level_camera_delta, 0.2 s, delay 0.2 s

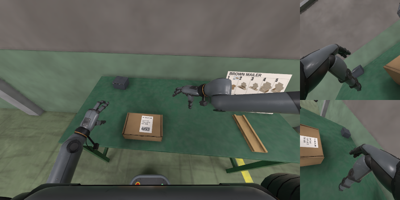R 196 459 398, -9 99 10, -65 -13 75, 96, tips 17 -13 122, 29 106 123, 6 107 125, -13 40 67. L -267 493 332, 19 61 77, -16 79 -59, 96, tips 17 13 122, 29 -106 124, 6 -107 124, -13 -40 67. Base. Head 0 49. Camera 666, 0 75 66, 100 0 0

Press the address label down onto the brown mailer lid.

done
